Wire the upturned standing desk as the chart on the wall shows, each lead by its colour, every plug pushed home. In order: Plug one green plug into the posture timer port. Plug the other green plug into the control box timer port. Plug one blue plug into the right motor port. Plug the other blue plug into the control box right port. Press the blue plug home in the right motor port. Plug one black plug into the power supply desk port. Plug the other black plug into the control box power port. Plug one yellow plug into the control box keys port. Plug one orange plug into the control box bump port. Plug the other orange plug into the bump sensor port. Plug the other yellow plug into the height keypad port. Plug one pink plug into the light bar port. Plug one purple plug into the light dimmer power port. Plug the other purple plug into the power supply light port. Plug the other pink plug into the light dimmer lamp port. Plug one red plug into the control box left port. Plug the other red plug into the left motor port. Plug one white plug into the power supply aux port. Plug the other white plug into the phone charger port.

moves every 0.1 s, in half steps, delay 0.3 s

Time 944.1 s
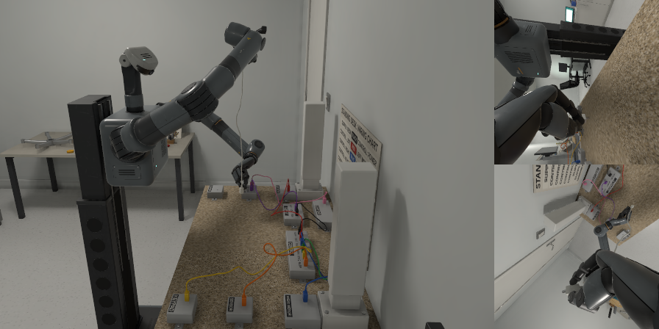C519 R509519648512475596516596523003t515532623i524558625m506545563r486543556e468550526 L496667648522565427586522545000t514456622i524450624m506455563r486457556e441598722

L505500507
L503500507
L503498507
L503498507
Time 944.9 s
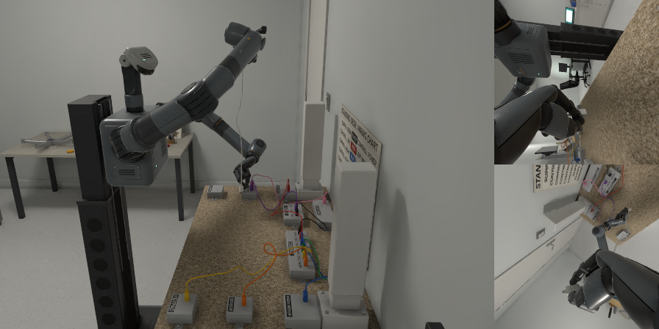C519 R509519648512475596516596523003t515532623i524558625m506545563r486543556e468550526 L498667651522565427586522545000t514456622i524450624m506455563r486457556e442598722

L502500499
L503500501
L501500502
L499500503
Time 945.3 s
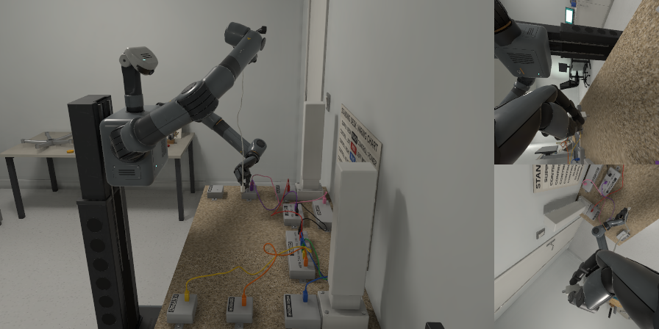C519 R509519648512475596516596523003t515532623i524558625m506545563r486543556e468550526 L499667651522565427586522546000t514456622i524450624m506455563r486457556e442598722

L498500505
L497500508
L495500510
L496500512
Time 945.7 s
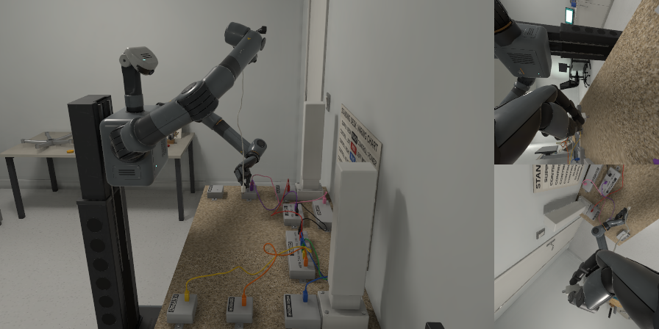C519 R509519648512475596516596523003t515532623i524558625m506545563r486543556e468550526 L499668652522565427586522545000t514456622i524450624m506455563r486457556e442598722

L495498515
L495498515
L497498508
hold
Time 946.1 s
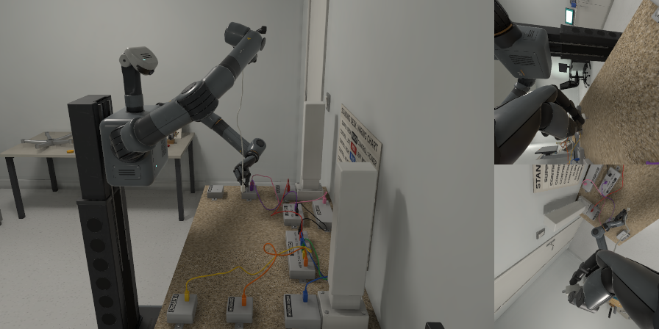C519 R509519648512475596516596523003t515532623i524558625m506545563r486543556e468550526 L498668654522565427586522546000t514456622i524450624m506455563r486457556e441598722

hold
hold
L496500501498498501500t505486494i499515493m500500501r500500501
L492500501495498498500t503500499i500502498m500501505r500501504
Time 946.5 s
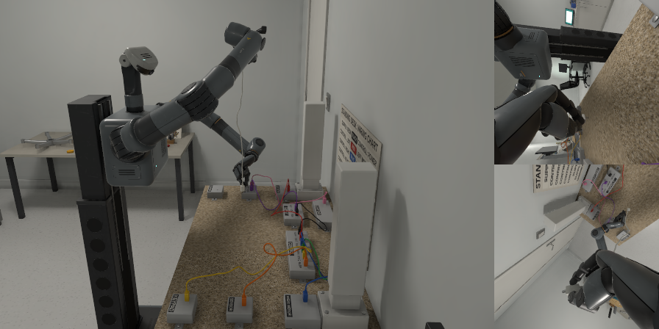C519 R508519648512475596516596523003t515532623i524558625m506545563r486543556e468550526 L497667656522565427586522546000t514456622i524450624m506455563r486457556e440597723

L489500500492498497500t502515501i501487500m500501509r500503507
L489500500490498495500t502519501i502482501m500499507r500501505
L489502500490498495500m500500506r500500506
L489502500490498497500m500500504r500500504
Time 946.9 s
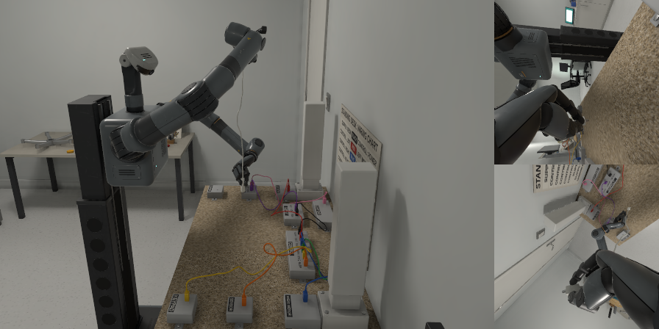C519 R509519648512475596516596523003t515532623i524558625m506545563r486543556e468550526 L497667656524563426586522546000t515458623i524449624m506456566r487458559e439597723

L489502500490498497500
L491502499492498497500
L494500500494498496500
L496500500495498498500
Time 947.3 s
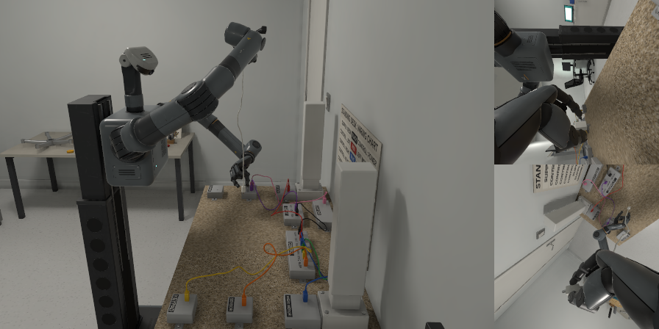C519 R509519648512475596516596523003t515532623i524558625m506545563r486543556e468550526 L494668656526556422586523546015t517475624i525432625m506456574r487459566e436597724

hold
hold
hold
hold
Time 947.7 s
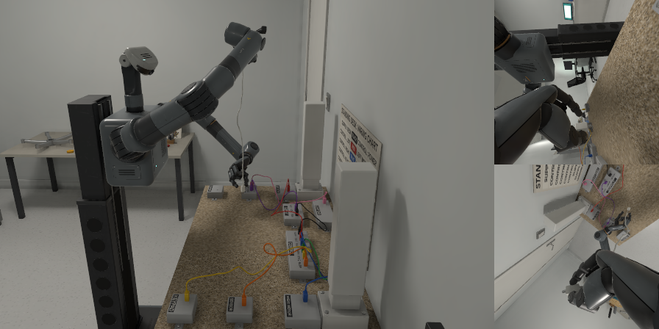C519 R508519648512475596516596523003t515532623i524558625m506545563r486543556e468550526 L493668656528552420586524546016t517476624i525432625m506456575r487459566e435598725

hold
hold
hold
hold
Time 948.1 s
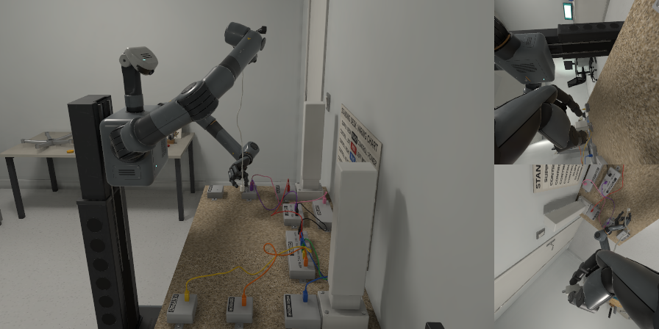C519 R509519648512475596516596523003t515532623i524558625m506545563r486543556e468550526 L493668655528552420586524546016t517476624i525432625m506456575r487459566e435598725

hold
hold
hold
hold
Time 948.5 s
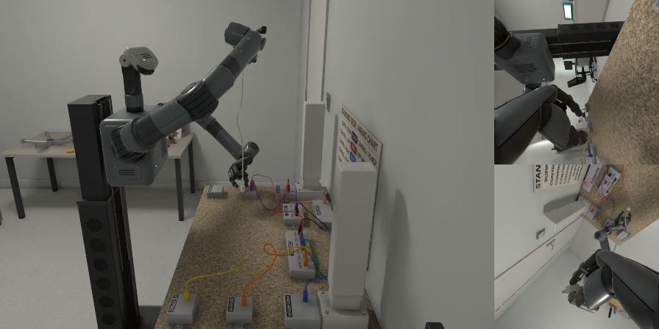C519 R509519648512475596516596523003t515532623i524558625m506545563r486543556e468550526 L493668656528552420586524546016t517476624i525432625m506456575r487459566e435598725

hold
hold
hold
hold
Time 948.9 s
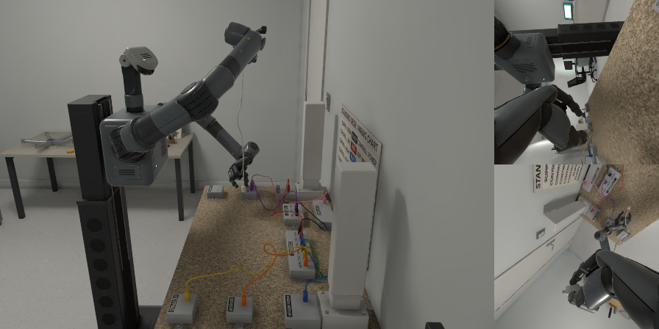C519 R508519648512475596516596523003t515532623i524558625m506545563r486543556e468550526 L493668655528552420586524546016t517476624i525432625m506456575r487459566e435598725

hold
hold
hold
hold
hold
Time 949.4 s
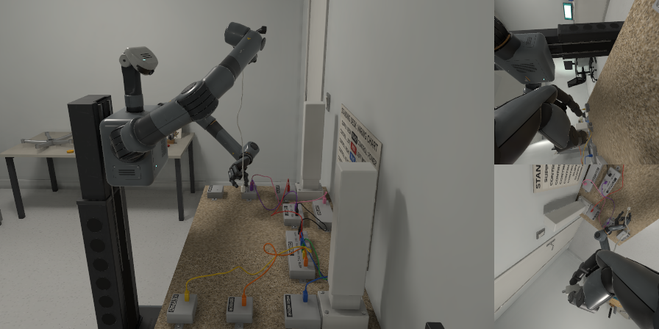C519 R509519648512475596516596523003t515532623i524558625m506545563r486543556e468550526 L493668655528552420586524546016t517476624i525432625m506456575r487459566e435598725

hold
hold
hold
hold
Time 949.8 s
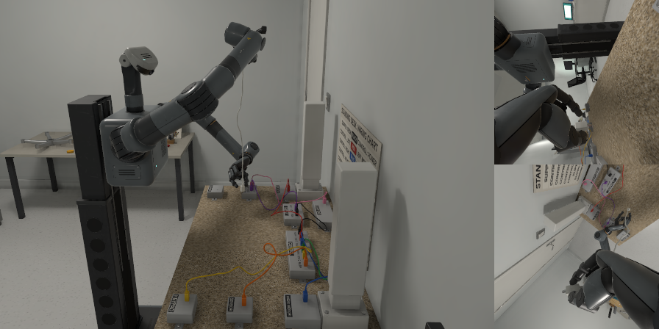C519 R509519648512475596516596523003t515532623i524558625m506545563r486543556e468550526 L493668656528552420586524546016t517476624i525432625m506456575r487459566e435598725

hold
hold
hold
hold
hold
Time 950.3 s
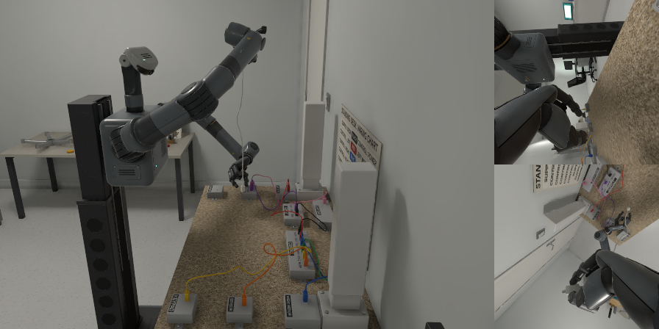C519 R509519648512475596516596523003t515532623i524558625m506545563r486543556e468550526 L493668656528552420586524546016t517476624i525432625m506456575r487459566e435598725

hold
hold
hold
hold
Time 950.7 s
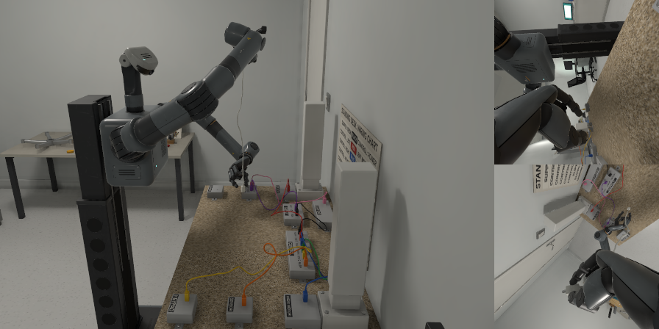C519 R509519648512475596516596523003t515532623i524558625m506545563r486543556e468550526 L493668656528552420586524546016t517476624i525432625m506456575r487459566e435598725

hold
hold
hold
hold
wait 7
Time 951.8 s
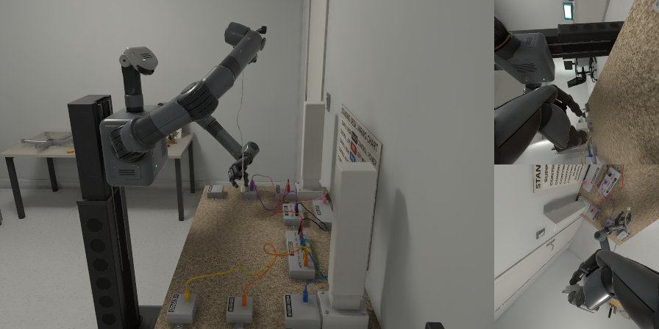C519 R509519648512475596516596523003t515532623i524558625m506545563r486543556e468550526 L493668656528552420586524546016t517476624i525432625m506456575r487459566e435598725

hold
hold
hold
hold
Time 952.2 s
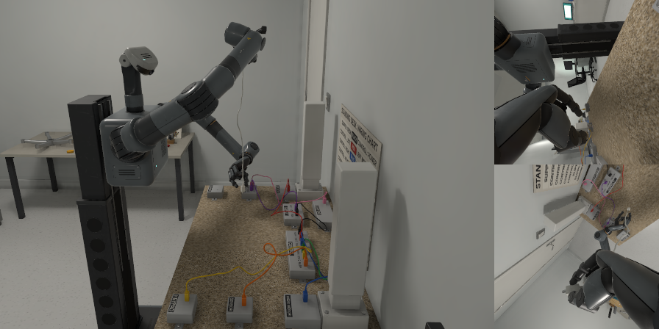C519 R509519648512475596516596523003t515532623i524558625m506545563r486543556e468550526 L493668656528552420586524546016t517476624i525432625m506456575r487459566e435598725

hold
hold
hold
hold
hold
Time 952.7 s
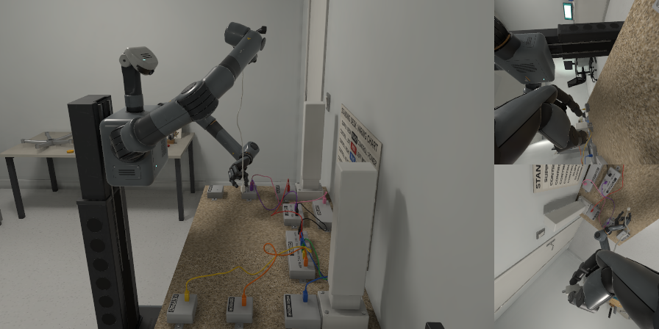C519 R509519648512475596516596523003t515532623i524558625m506545563r486543556e468550526 L493668656528552420586524546016t517476624i525432625m506456575r487459566e435598725

hold
hold
hold
hold
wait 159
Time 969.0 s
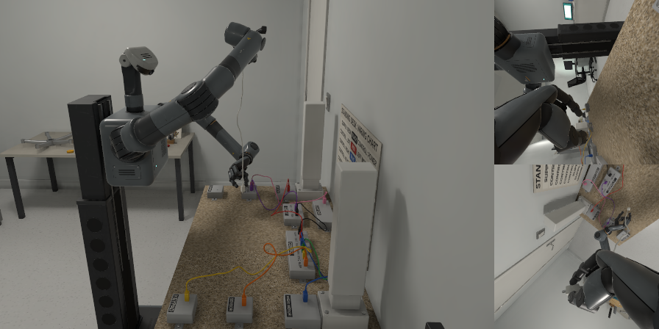C519 R509519648512475596516596523003t515532623i524558625m506545563r486543556e468550526 L493668656528552420586524546016t517476624i525432625m506456575r487459566e435598725

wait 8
L497500497500496500500
L496500491499490498500
L497500486497488499500
L500502483497488499500
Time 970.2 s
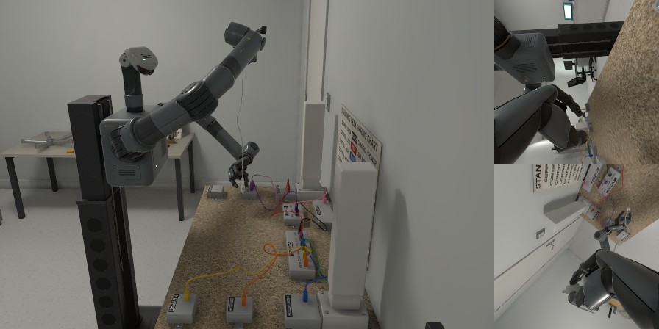C519 R509519648512475596516596523003t515532623i524558625m506545563r486543556e468550526 L493668655529552420586524546016t517476624i525432625m506456575r487459566e435598725

L504502481498492501500
L505500481500494500500
R500500500 L506500483
L504500488
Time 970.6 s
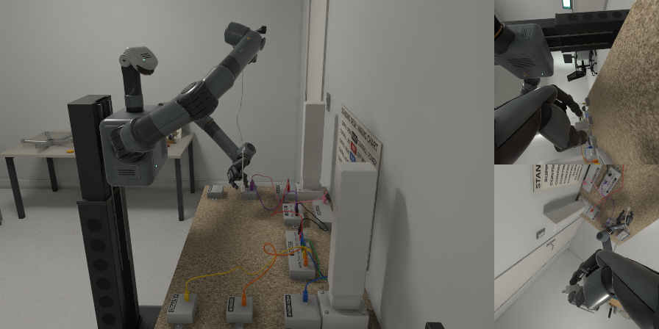C519 R508519648512475596516596523003t515532623i524558625m506545563r486543556e468550526 L493668653535551421582524552016t517476624i525432625m506456575r487459566e432597726

L503498490
L503498492
L502500495
hold
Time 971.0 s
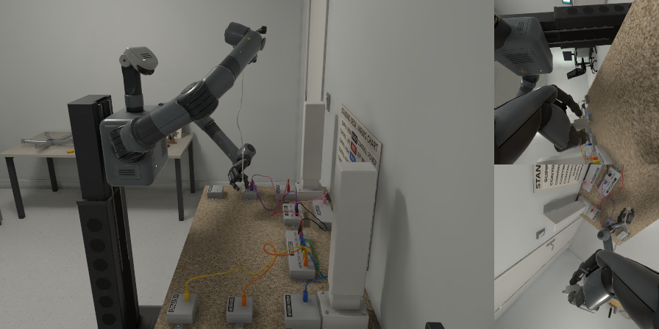C519 R508519648512475596516596523003t515532623i524558625m506545563r486543556e468550526 L494668649537551422581524554016t517476624i525432625m506456575r487459566e433598726

hold
hold
hold
hold
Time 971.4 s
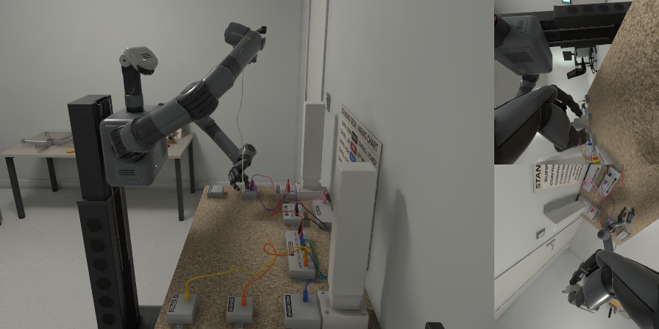C519 R508519648512475596516596523003t515532623i524558625m506545563r486543556e468550526 L495668648537551422581524554016t517476624i525432625m506456575r487459566e433598725

hold
hold
hold
hold
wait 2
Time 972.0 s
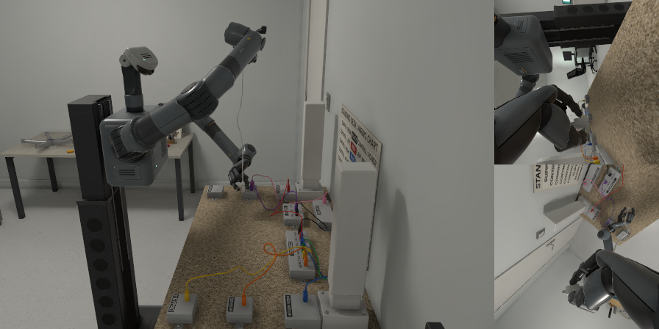C519 R508519648512475596516596523003t515532623i524558625m506545563r486543556e468550526 L495668648537551422581524554016t517476624i525432625m506456575r487459566e433598725

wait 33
Lt500495500i499506500
Lt500494500
Li499507500
Lt500495500i499507500
Lt500496500i499507499
Lt500496500i499508499
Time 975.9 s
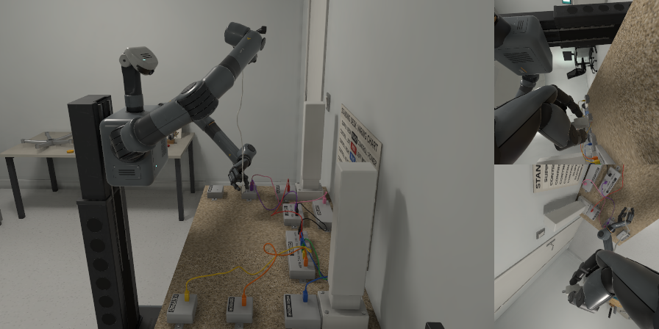C519 R508519648512475596516596523003t515532623i524558625m506545563r486543556e468550526 L495668648537551422581524554010t517472624i525436625m506456575r487459566e433598725

Lt501494498i499507497m500500499
Lt502487495i499513494m500500497r500500497
Lt503479492i498519491
Lt503480493m500500497r500500497
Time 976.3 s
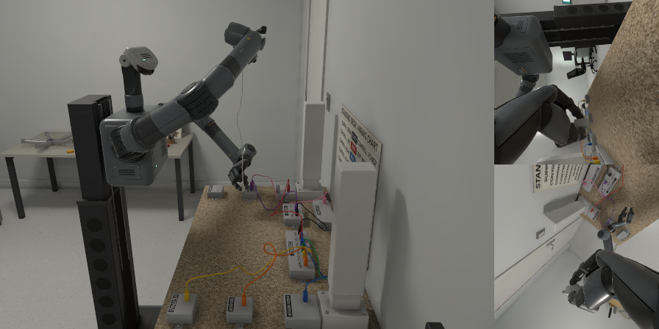C519 R508519648512475596516596523003t515532623i524558625m506545563r486543556e468550526 L495668648537551422581524554004t516469624i525442626m506456575r487459566e433598725

Lt504481494m500500497r500500497
Lt506482494m500500497
Lm500500497r500500497
hold
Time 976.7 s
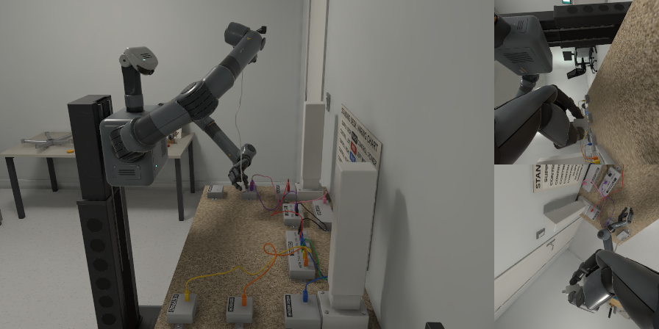C519 R508519648512475596516596523003t515532623i524558625m506545563r486543556e468550526 L495668648537551422581524554002t514467623i524443625m506456572r487459563e433598725

Lm500500497r500499497
hold
Lm500500497r500499498
hold
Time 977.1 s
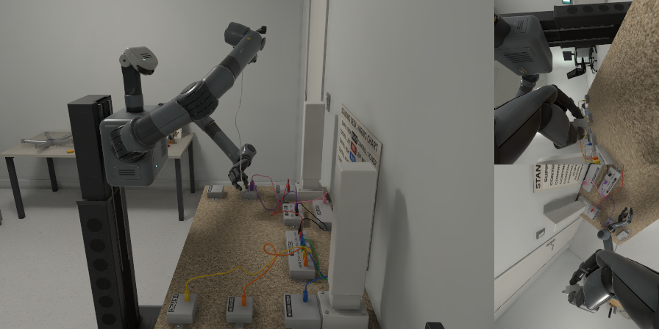C519 R508519648512475596516596523003t515532623i524558625m506545563r486543556e468550526 L495668648537551422581524554002t514467623i524443625m506456568r487459560e433598725

hold
Lt506482494m500499498r500499499
hold
hold
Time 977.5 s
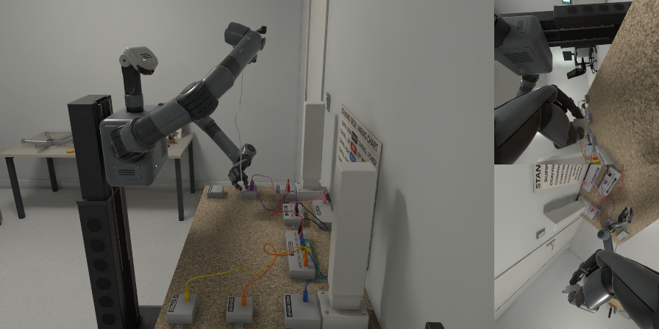C519 R508519648512475596516596523003t515532623i524558625m506545563r486543556e468550526 L495668648537551422581524554002t514467623i524443625m506456565r487458557e433598725

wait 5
Lt507482494
hold
hold
hold
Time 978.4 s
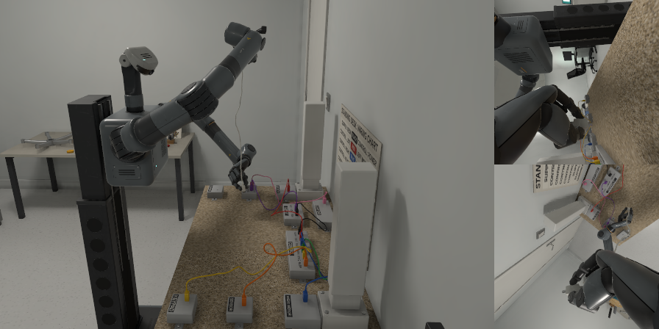C519 R508519648512475596516596523003t515532623i524558625m506545563r486543556e468550526 L495668648537551422581524554002t515467623i524443625m506455563r486457556e433598725

hold
hold
hold
hold
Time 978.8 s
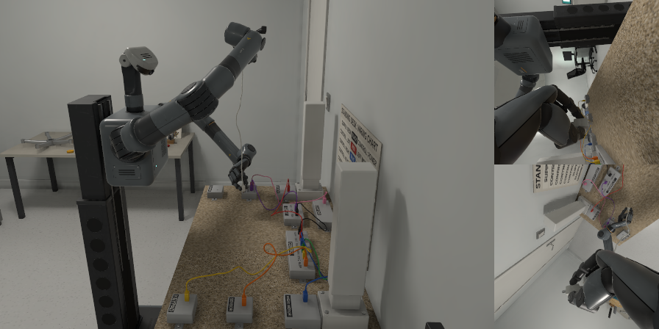C519 R508519648512475596516596523003t515532623i524558625m506545563r486543556e468550526 L495668648537551422581524554003t516468623i524443625m506455563r486457556e433598725

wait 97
Lt506481493
hold
hold
hold
hold
hold
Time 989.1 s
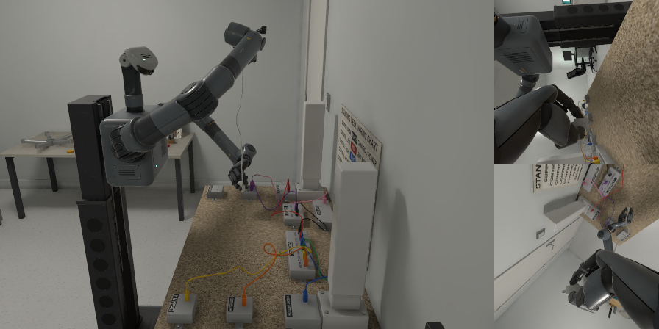C519 R508519648512475596516596523003t515532623i524558625m506545563r486543556e468550526 L495668648537551422581524554003t517468623i524442625m506455563r486457556e433598725

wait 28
Lt504481494
hold
hold
hold
hold
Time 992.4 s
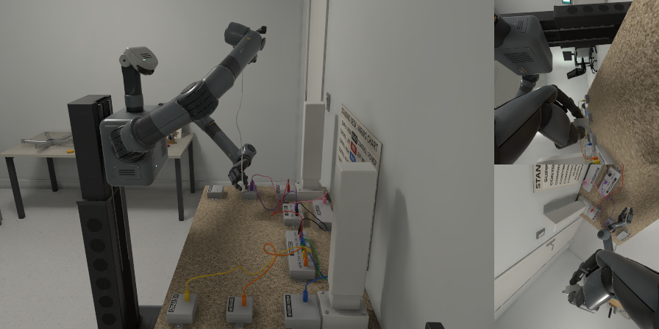C519 R508519648512475596516596523003t515532623i524558625m506545563r486543556e468550526 L495668648537551422581524554003t516468623i524443625m506455563r486457556e433598725

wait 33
Lt506481493
hold
hold
hold
hold
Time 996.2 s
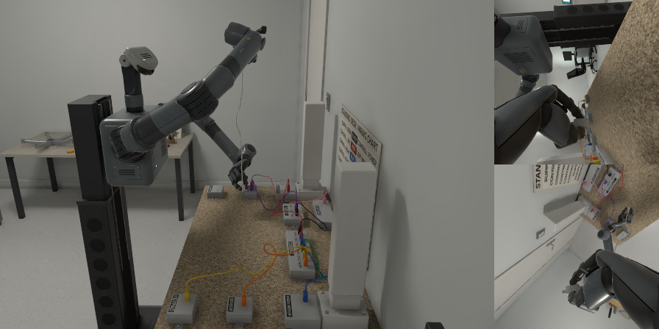C519 R508519648512475596516596523003t515532623i524558625m506545563r486543556e468550526 L495668648537551422581524554003t516468623i524443625m506455563r486457556e433598725

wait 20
R502514499
R502530499
R506548498
R512562498 L500498500
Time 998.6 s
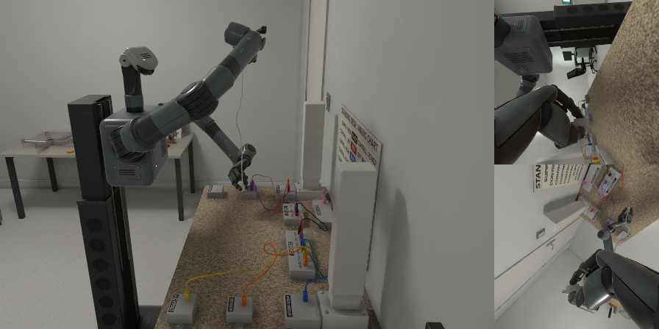C519 R508519648512475596516596523003t515532623i524558625m506545563r486543556e468550526 L495668648537551422581524554003t517468623i524442625m506455563r486457556e433598725

R516574498501502504500 L494496502
R519580499503502507500 L487492505
R520580501505504513500 L478488510498498501500
R522580500509506518500 L474486516
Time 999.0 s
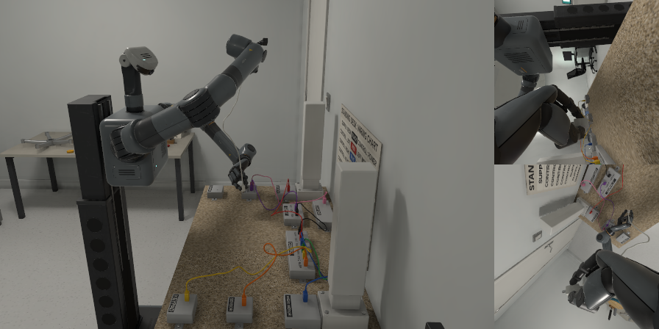C519 R510531648512474596516596524003t515532623i524558625m506545563r486543556e469554523 L495668648537551422581524554003t517468623i524442625m506455563r486457556e433598725

R523580500511508524500 L469486520498498501500
R528578500513510527500 L467488526498496501500
R528572500513512529500 L468488527497494499500
R524568501513512529500 L468490529498492501500
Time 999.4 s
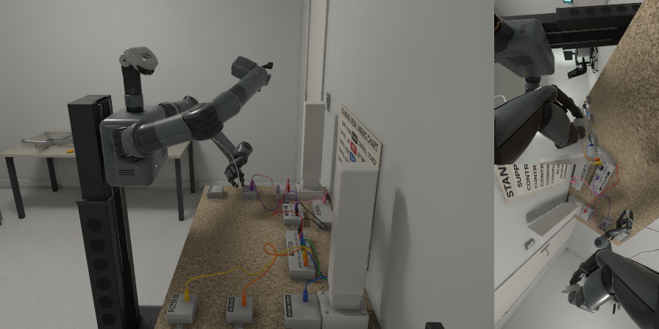C519 R515548648519471594506596528003t515532623i524558625m506545563r486543556e472563520 L490665651538551423580524555003t517468623i524442625m506455563r486457556e430595727

R520560503512512530500 L469492531496492501500
R520554503512512530500 L471494535496492501500
R520552503513514529500 L473498536496492501500
R520550501513514529500 L473498536496494501500
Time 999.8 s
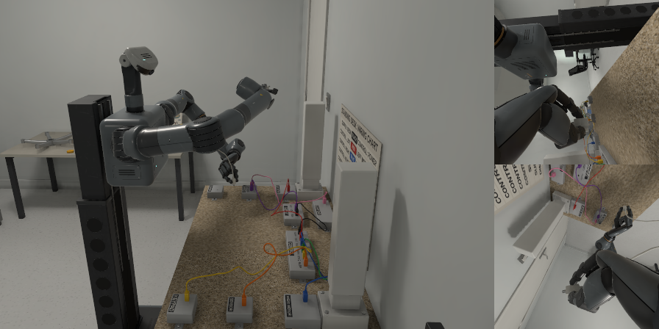C519 R521562648532468589491592537003t515532623i524558625m506545563r486543556e474573518 L484663656541550424578525558003t517468623i524442625m506455563r486457556e423587728

R517548500513514529500 L475500535496492500500
R515544501513514529500 L476502537497492499500
R516542502513512529500 L476502537498492501500
R516538502513512529500 L476502537496492501500
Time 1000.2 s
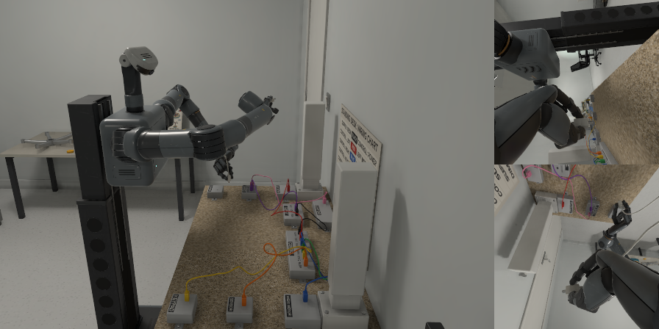C519 R526574648547468582475585547003t515532623i524558625m506545563r486543556e475578518 L478662664545548425574527562003t517468623i524442625m506455563r486457556e417581728

R518538502512514530500 L476504537496492501500
R519536504512514530500 L477504541498490501500
R517536504513516529500t502510498i499488496 L477506541498490501500t504481494
R517536504513516529500i499489496 L478508538496492501500
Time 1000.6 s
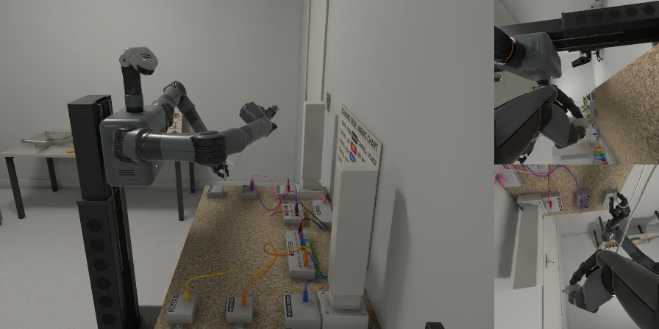C519 R530585648563473573462570560003t515532623i524558625m506545563r486543556e476583519 L472663673550546427569530566003t517468623i524442625m506455563r486457556e414577728

R516536502513514527500 L479510536496492501500
R516536502513514527500 L480514538498492501500
R516534502513516527500 L482518537497494499500
R518530502513516529500t503511497i499488496 L483520534497494499500
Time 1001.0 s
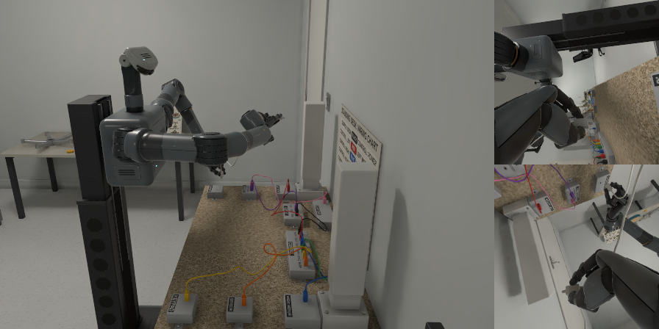C519 R534593649576481562455555571003t515532624i524557625m506545563r486543556e477584521 L468664682554545429564532570003t516468623i524442625m506455563r486457556e412574727

R516532502513516529500i499489496 L485522534498494501500
R516534502513518527500 L487524533498494501500
R518534502513518527500 L489528532498494501500
R516532502513516527500 L489530528498496501500
